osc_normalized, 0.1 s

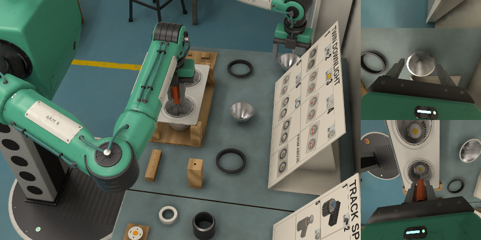R 490 -57 946, 1 1 -100, 100 6 1, 25. L 806 251 852, 0 0 -100, 98 -17 0, 87. Base. Camera 738 -957 1868, -18 65 -74, 98 19 -6

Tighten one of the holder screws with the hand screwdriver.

[-0.006, -0.004, 0.000, 0.002, -0.003, -0.055, 1.00, 0.000, 0.000, 0.000, 0.000, 0.000, 0.000, -0.57, 0.000, 0.000, 0.000]
